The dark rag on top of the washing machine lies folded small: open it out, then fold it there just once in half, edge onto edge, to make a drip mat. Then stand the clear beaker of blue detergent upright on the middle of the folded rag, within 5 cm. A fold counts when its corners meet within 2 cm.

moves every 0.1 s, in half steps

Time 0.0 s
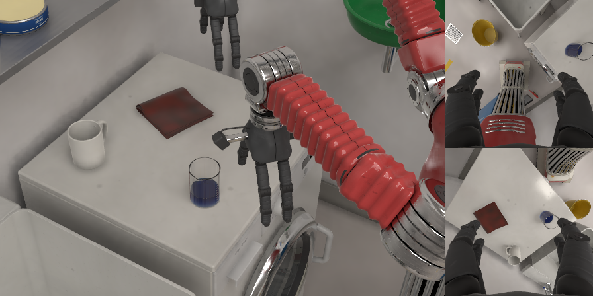C542 R499704561500600500523500403126t518426647i518574647m482574647r482426647e578645584 L517707457500600500476500597126t518574647i518426647m482426647r482574647e564659390

R503498500 L503498500
R501502492501488502500t500501500i500499500m500499500r500501500
R501512479505470503500t500501500i500500499m500500499r500500499
R502524460511446504500i500499500m500499500r500501500
R504534444514424505500t500506502i500491503m500491503r500509503
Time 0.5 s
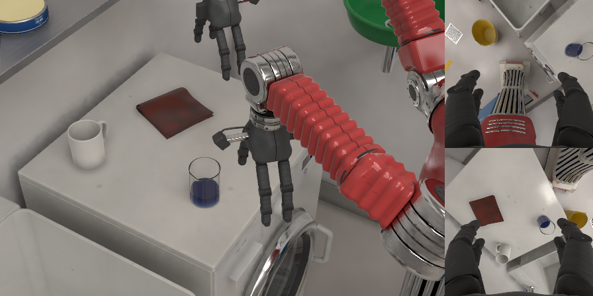C542 R499708555497600505549506413126t518427647i518573647m482573647r482427647e577645583 L518707457500600500476500597126t518574647i518426647m482426647r482574647e564659390

R504542434515410506500t500501500i500498500m500498500r500502500
R504542434513408507500t500502500i500496501m500496501r500504501
R504544434513406507500t500510502i500485503m500485503r500515503 L501496502
R504546434516406508500t500500499i500501499m500501499r500499499
R504550434519406505500t500501499i500501498m500501498r500499498e470510491
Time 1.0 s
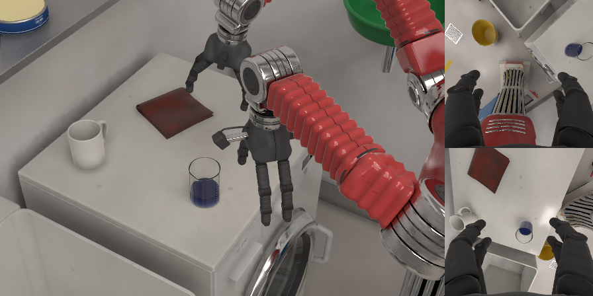C542 R499720538484598512596518480114t518434648i518563649m482563649r482437649e572647582 L517707457500600500476500597126t518574647i518426647m482426647r482574647e564659391

R504552434526410500500t500501499i500500499m500500499r500500499e460504475
R504558434530412499500t500514502i500481502m500481502r500519502e447514471
R504564431532412498500t500501499i500500499m500500499r500500499e440520468 L502498499
R504564434532414498500t500502499i500501499m500501499r500499499e432536475
R504564434532412498500t500504500i500498500m500498500r500502500e429546474
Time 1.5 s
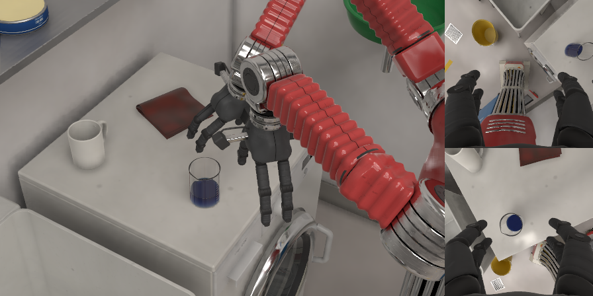C542 R500736521472593522580510559105t518439647i518560648m482560648r482440648e558651574 L518707457500600500476500597126t518574647i518426647m482426647r482574647e564659390

R504556441529422498500t500499500i500503499m500503499r500497499e440540476
R503542455522440498500e457528478
R503522475513464500500t500496499e476520489
R503508490i500502499m500502499r500498499
hold
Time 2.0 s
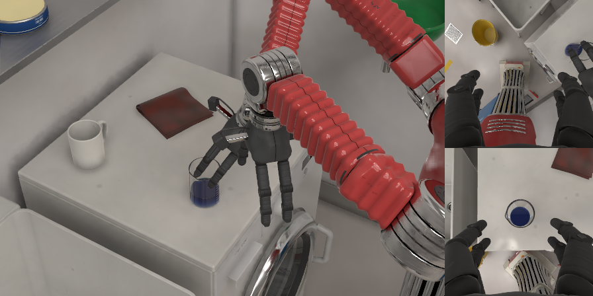C542 R500744513464591523552499585108t518438647i518562647m482562647r482438647e548658569 L517707457500600500476500597126t518574647i518426647m482426647r482574647e564659390

R502496499498500501500
R503496500
Rt500501500
R498504504
R495514507t500501500
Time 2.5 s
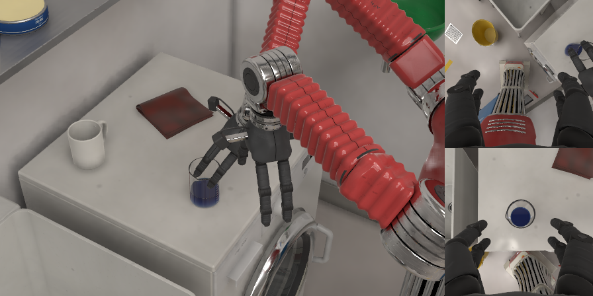C542 R499745513464591522552500585107t518439647i518562647m482562647r482438647e548658570 L517707457500600500476500597126t518574647i518426647m482426647r482574647e564659390

R489526509t500501500i500499500m500499500r500501500
R484536512t500506500i500492501m500492501r500508501
R481544515t500501500i500499500m500499500r500501500
R480546516t500501500i500497500m500497500r500503500
R480544516t500508501i500486501m500486501r500514501
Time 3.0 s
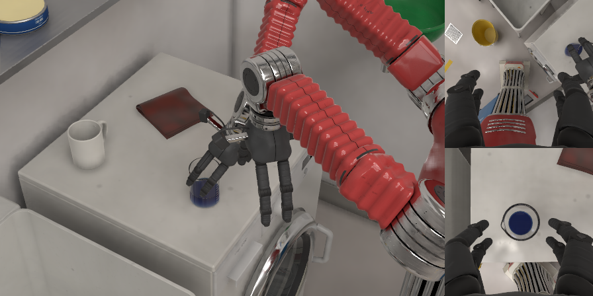C542 R494756516464591522552500585100t518442647i518557647m482557647r482442647e545663569 L517707457500600500476500597126t518574647i518426647m482426647r482574647e564659390

R481546518t500499500i500500499m500500499r500500499
R484538515t500501499i500501499m500501499r500499499
R489530511t500498499r500495499
R492516506
R498506501
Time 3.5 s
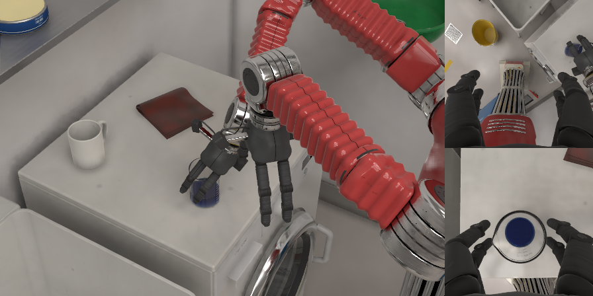C542 R491764519464591522552500585096t518444646i518556646m482556646r482444647e542667569 L517707457500600500476500597126t518574647i518426647m482426647r482574647e564659390

hold
hold
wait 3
R503494500
hold
hold
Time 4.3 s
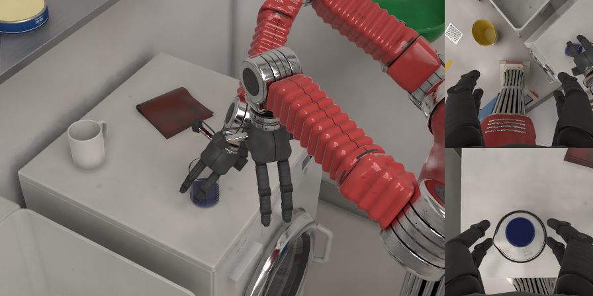C542 R491764519464591522552500585096t518444646i518556646m482556646r482444647e542667569 L517707457500600500476500597126t518574647i518426647m482426647r482574647e564659390

hold
Rt500506500i500497500m500497500r500502500
Rt500509500i500494500m500494500r500506500
Rt500511500i500491500m500491500r500509500
Rt500508500i500489500m500489500r500511500
Rt500505500i500494500m500494500r500505500
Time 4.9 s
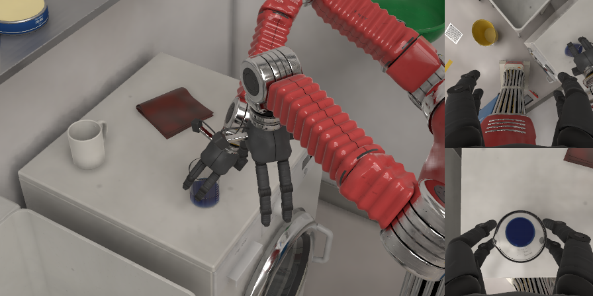C542 R491764519464591522552500585074t518456646i518546646m482546646r482454647e542667569 L517707457500600500476500597126t518574647i518426647m482426647r482574647e564659390

Ri500495500m500495500r500505500
Rt500497500i500494500m500494500r500506500
Rt500495500i500498500m500498500r500502500
Rt500499500i500498500m500498500r500502500
Rt500505500i500496500m500499500r500505500
Rt500509500i500492500m500499500r500508500
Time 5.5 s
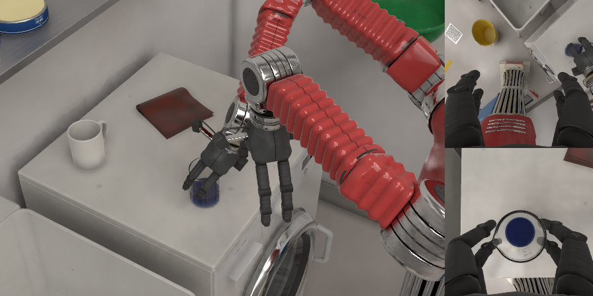C542 R491764519464591522552500585069t518456647i518540646m482542646r482459647e542667569 L517707457500600500476500597126t518574647i518426647m482426647r482574647e564659390

Rt500510500i500490500r500511500
Rt500511500i500501500r500500499
Rt500501500i500497500m500497500r500503500
Rt500503499i500489498m500490499r500510498
Rt500508498i500479496m500481498r500519497
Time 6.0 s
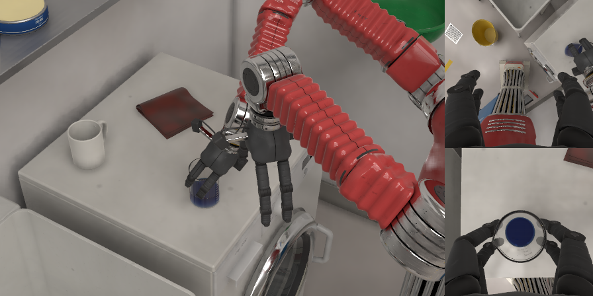C542 R491764519464591522552500585058t518464647i518538647m482540646r482463646e542667569 L517707457500600500476500597126t518574647i518426647m482426647r482574647e564659390

Rt500512497i500477495m500479496r500523495
Rm500481497
hold
R501496502500500500500
hold
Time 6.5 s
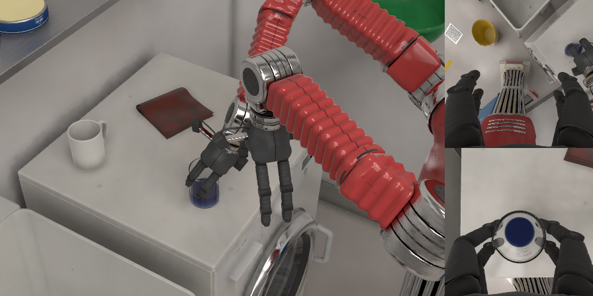C542 R491764519464591522552500585055t519466646i518536646m482538646r482463646e542667569 L517707457500600500476500597126t518574647i518426647m482426647r482574647e564659390

hold
R502478499e505498506
R503458500
R507442512
R513440530
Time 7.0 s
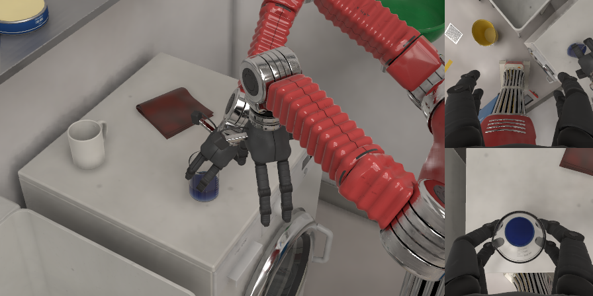C542 R491757520464591522552500585055t519466646i518536646m482538646r482464646e545665572 L517707457500600500476500597126t518574647i518426647m482426647r482574647e564659390

R522460554
R528482575
R532494587
R533496591e569548588
R533496591e573562587
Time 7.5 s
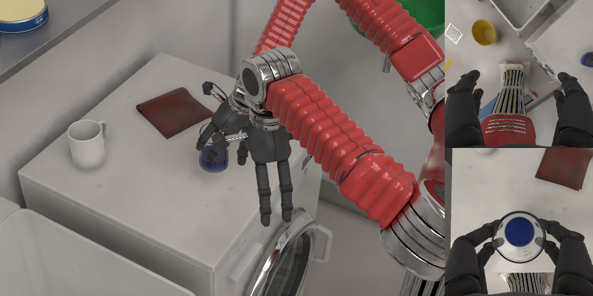C542 R497752538464591522552500585055t519466646i518536646m482538646r482464646e560670591 L517707457500600500476500597126t518574647i518426647m482426647r482574647e564659390

R535496590e580574582
R532496587e581588574
R530496581e574616562
R528496575
R527498570
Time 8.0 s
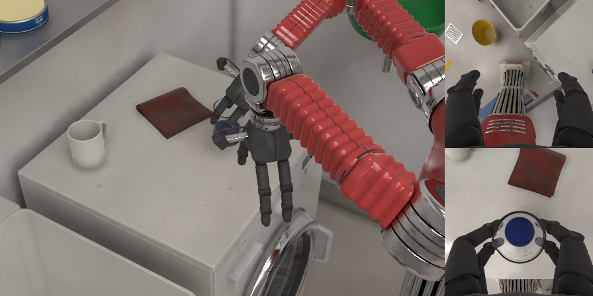C542 R505752560464591521552501586055t519466646i518536646m482538646r482464646e580698610 L517707457500600500476500597126t518574647i518426647m482426647r482574647e564659390

R525496567e553638512
R528496575e561616503
R533496588e569602497
R505490506501500502500
R504490505 L507492505
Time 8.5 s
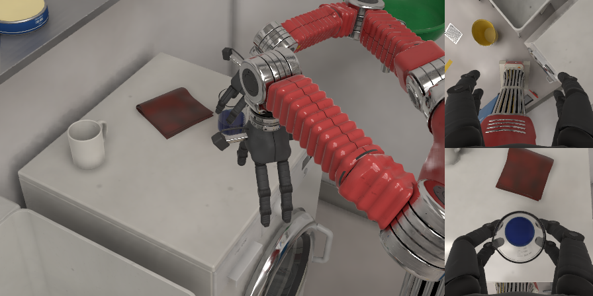C542 R507752568464591522552500586055t519466646i518536646m482538646r482464646e586716611 L517707457500600500476500597126t518574647i518426647m482426647r482574647e564659390

hold
R502490503
hold
hold
R501496502500506500500
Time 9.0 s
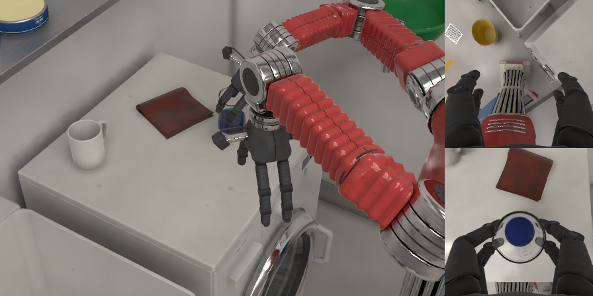C542 R507752568464591522552500586055t519466646i518536646m482538646r482464646e587716611 L517707457500600500476500597126t518574647i518426647m482426647r482574647e564659391

R501496502500514500500
R500494500500520500500
R498492497500524500500
R496492498501528502500
R497494500500530500500
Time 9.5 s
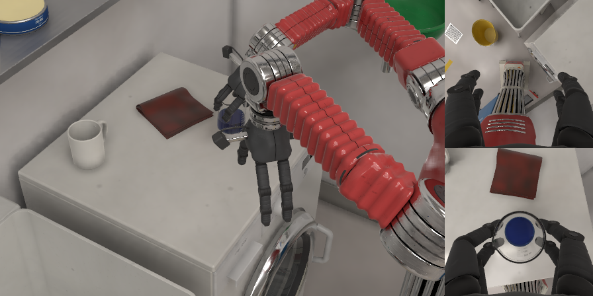C542 R507751568468590528566500575055t519466646i518536646m482538646r482464646e582705611 L517707457500600500476500597126t518574647i518426647m482426647r482574647e564659391

R499494498500528500500
R499494498500528500500
R497494500500528500500
R497494500498528501500
R498494497500528500500
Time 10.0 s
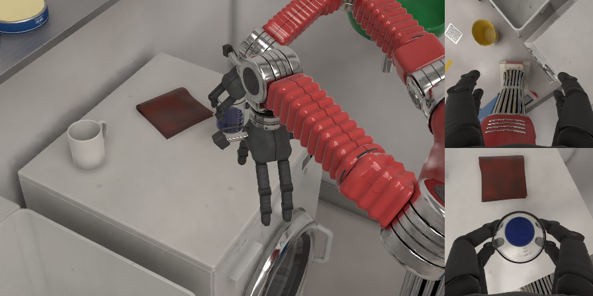C542 R506751568476591535583500556054t519466646i518536646m482538646r482464646e576691607 L517707457500600500476500597126t518574647i518426647m482426647r482574647e564659391

R497494500500526500500
R497494500500520500500
R500496500500516500500
R502496499
hold
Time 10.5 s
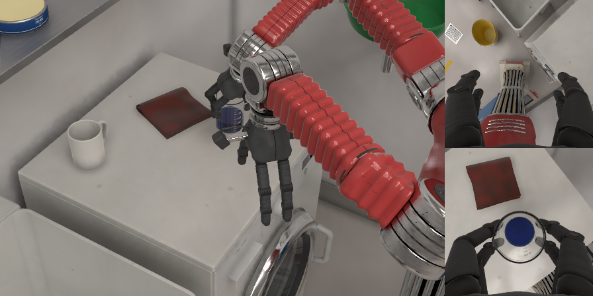C542 R505751568483590539591500541054t519466646i518536646m482538646r482464646e572684604 L517707457500600500476500597126t518574647i518426647m482426647r482574647e564659391

hold
hold
hold
Re499478493
Re502452486
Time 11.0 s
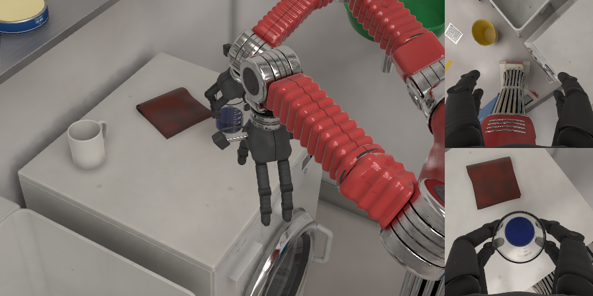C542 R505751568483591539591500541054t519466646i518536646m482538646r482464646e572682603 L517707457500600500476500597126t518574647i518426647m482426647r482574647e564659391

Re504440482
Re500440477
Re501434472
Re498434466
Re498434461
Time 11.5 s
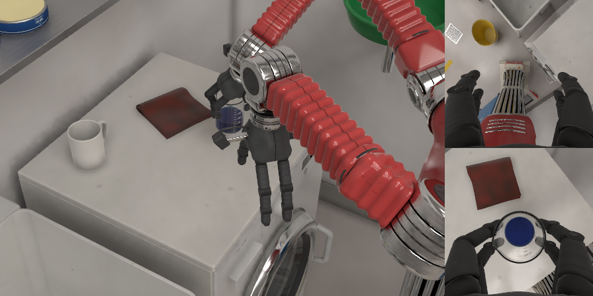C542 R505751568483590539591500541054t519466646i518536646m482538646r482464646e572666596 L518707457500600500476500597126t518574647i518426647m482426647r482574647e564659391

Re497434457
Re496436452
Re495436448
Re493438442
Re493442439
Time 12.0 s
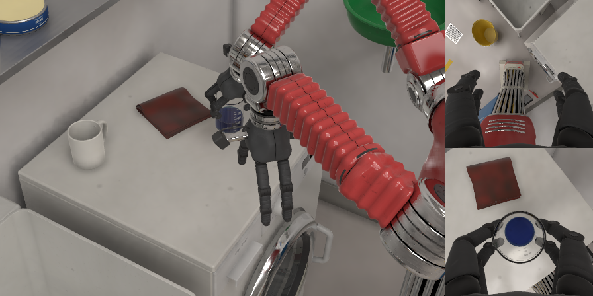C542 R505751568483590539591500541054t519466646i518536646m482538646r482464646e571649584 L517707457500600500476500597126t518574647i518426647m482426647r482574647e564659391

Re493452442
hold
Rt500510499i501479496m501481496 L503496500
hold
hold
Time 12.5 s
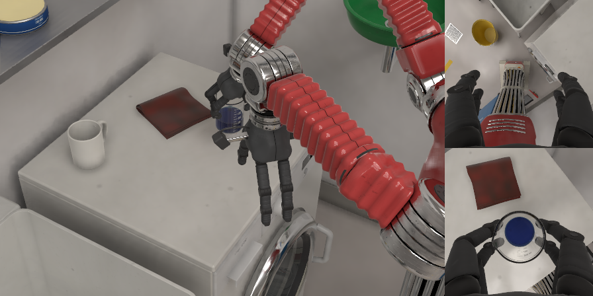C542 R505751568483590539591500541055t519466646i518536646m482538646r482464646e570643576 L518707457500600500476500597126t518574647i518426647m482426647r482574647e564659391

hold
R508496517e513510520
R516498536e530526548
R526500559498502501500i501479496m501481496r501521496e548542574
R534500572e560540573
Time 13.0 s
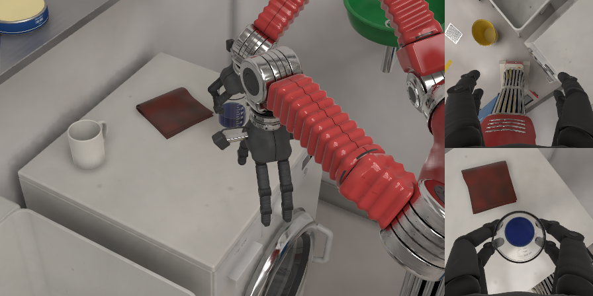C542 R508751575483591539591500540055t519466646i518536646m482538646r482464646e575648585 L518707457500600500476500597126t518574647i518426647m482426647r482574647e564659391

R536502578500500500500i501479496m501481496r501522495
R535502577
R535502580
R535500580
R533502578
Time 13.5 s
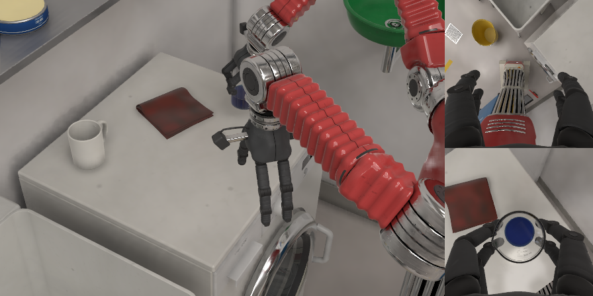C542 R516752595483591538591500541055t519466646i518536646m482538646r482463646e591652595 L518707457500600500476500597126t518574647i518426647m482426647r482574647e564659391

R529504566
R522510551
R517516538
R510522520
R505526506
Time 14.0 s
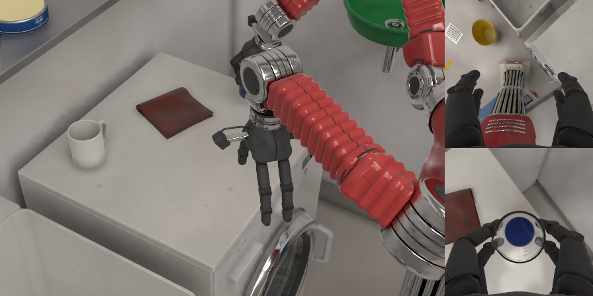C542 R521756608483591538591500541055t519466646i518536646m482538646r482463646e596653597 L518707457500600500476500597126t518574647i518426647m482426647r482574647e564659390

R501528502
R500526500
R502522499i501479496m501482496r501522495
R503514500
R503506500i501479496m501482496r501522495
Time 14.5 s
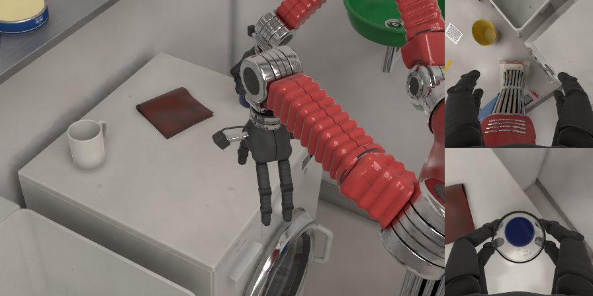C542 R521763608483591539591500540054t519466646i518536646m482538646r482463646e593657599 L518707457500600500476500597126t518574647i518426647m482426647r482574647e564659391

Ri501479496m501482497r501522496
Ri501479496m501482497r501522496
Rt499511498i501480496m501482497r501522496
R502498499t499508498i501484497m501486497r501517497
Rt500503499i500495499m500495499r500506499
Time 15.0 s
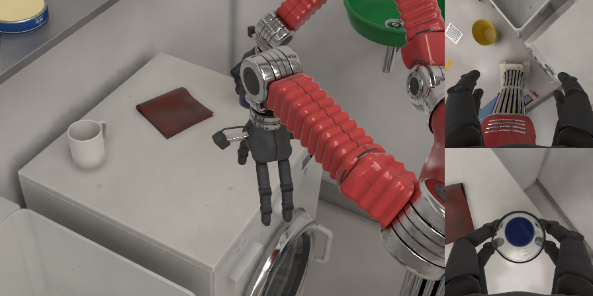C542 R521764608483591539591500540055t519466646i518536646m482538646r482463647e593657599 L518707457500600500476500597126t518574647i518426647m482426647r482574647e564659391

Rt501500500i500501500m500501500r500499500
Rt500499500
Rt500499500r500499500
Rt500499500i500501500m500501500
Rt500497500i500502500m500503500r500497500
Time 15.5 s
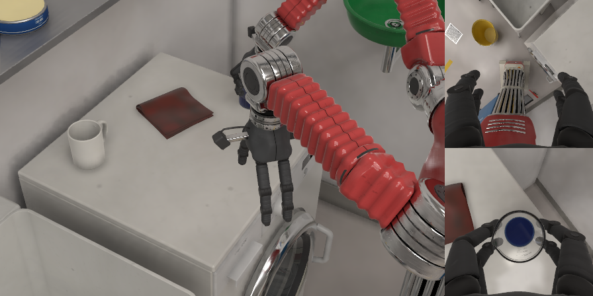C542 R521764608483591539591500540059t519463646i518538646m482540646r482461647e593657599 L518707457500600500476500597126t518574647i518426647m482426647r482574647e564659391

Rt500492500i500507500m500507500r500493500
Rt499489500i500510500m500509500r500490500
Rt499489500i500511500m500511500r500489500
Rt500490500i500511500m500511500r500490500
Rt500492500i500508500m500509500r500492500
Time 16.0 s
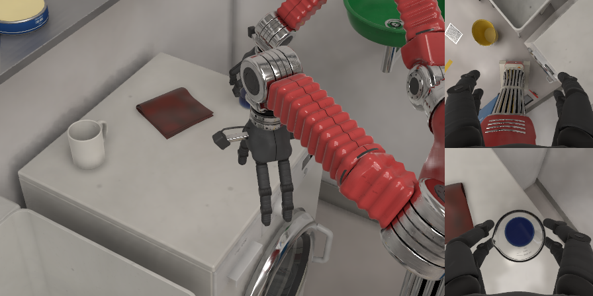C542 R521764608483591539591500540085t518449647i518551647m482552646r482449647e593657599 L518707457500600500476500597126t518574647i518426647m482426647r482574647e564659391

Rm500505500
Rm500501500
Rt500499500
Ri500501500
hold
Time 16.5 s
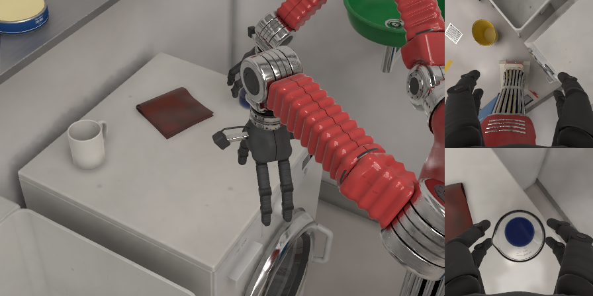C542 R521764608483591539591500540095t518444647i518555647m482556646r482444647e593657599 L518707457500600500476500597126t518574647i518426647m482426647r482574647e564659391

hold
hold
R504478492e504484489
R508456484e515468480
R511432471
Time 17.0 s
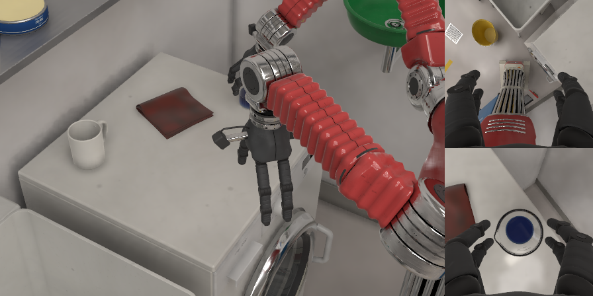C542 R522760606483591539591500540096t518444647i518556647m482556646r482444647e594654597 L518707457500600500476500597126t518574647i518426647m482426647r482574647e564659391

R508420465t500501500m500499500
R491426466496496498500i500499500r500501500
R465446472491492495500t500502500m500498500
R436470479485488491500t500502500i500496500m500495500r500504500
R412488482483484488500t500507501i500489501m500488501r500511501
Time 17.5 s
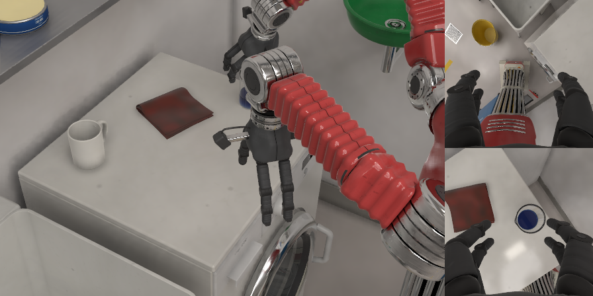C542 R516745598484593533589500545093t518446647i518555647m482554646r482445647e596650595 L518707457500600500476500597126t518574647i518426647m482426647r482574647e564659391

R402498485480480488500t500502500i500498500m500498500r500502500
R400500487479480489500t500504500i500493500m500492500r500507500
R406500487480482490500t500497499i500502499m500503499r500498499
R412500488483484491500t500498500i500499500m500499500r500501500
R416508490485484491500t500501500i500502500m500503500r500498500e416528474
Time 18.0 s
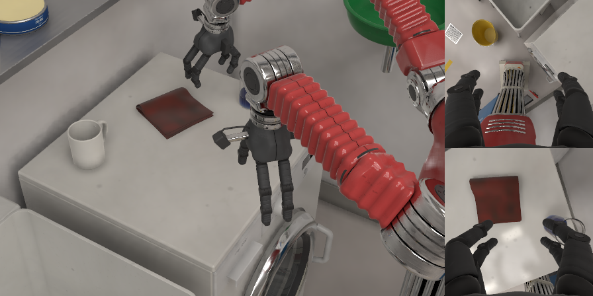C542 R491745594491599514581499559085t518448647i518549647m482548646r482451647e575664597 L518707457500600500476500597126t518574647i518426647m482426647r482574647e564659390

R421522493485486491500t500502500e411518458
R428542496485490494500e411524455
R436562499488494494500
R448570502491498495500
R465560504492500496500
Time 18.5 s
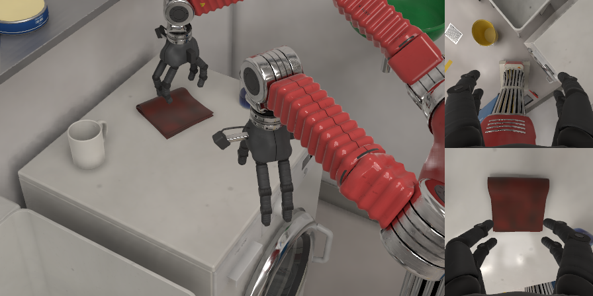C542 R474757592499600502576500565083t518450647i518549647m482549647r482451647e553673586 L518707457500600500476500597126t518574647i518426647m482426647r482574647e564659390

R480540503
hold
R500500500
hold
R501498502500500500500
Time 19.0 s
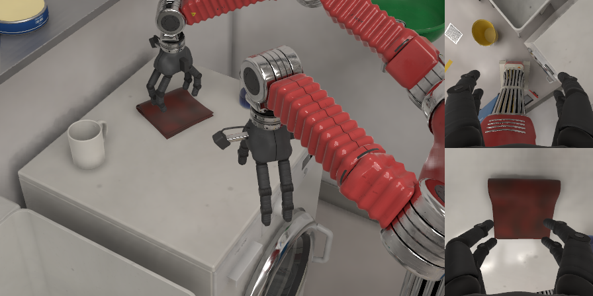C542 R471763592499600500576501565083t518450647i518549647m482549647r482451647e549677585 L518707457500600500476500597126t518574647i518426647m482426647r482574647e564659391

hold
hold
R503508500
R504520502
R505536506
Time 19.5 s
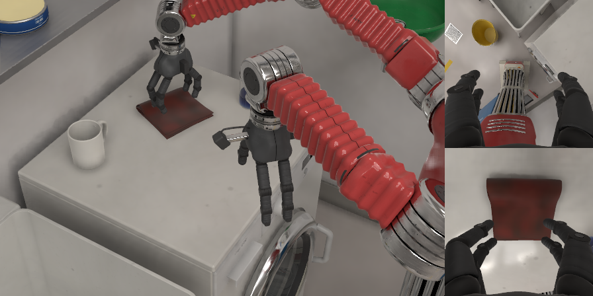C542 R471765593499600500576500565083t518450647i518549647m482549647r482451647e549678585 L518707457500600500476500597126t518574647i518426647m482426647r482574647e564659391

R503544508
R505540506
R504530505
R502514503
hold
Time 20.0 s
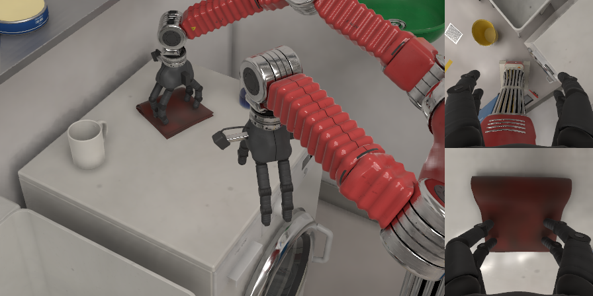C542 R472774594500600500576500565083t518450647i518549647m482549647r482451647e547683585 L518707457500600500476500597126t518574647i518426647m482426647r482574647e564659391

hold
hold
R503500500
R503504500
hold
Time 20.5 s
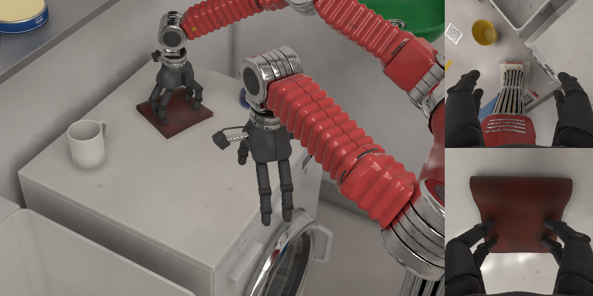C542 R472775594499600500576500565083t518450647i518549647m482549647r482451647e547683585 L518707457500600500476500597126t518574647i518426647m482426647r482574647e564659391

hold
hold
R502500499
R500502500
R500502500
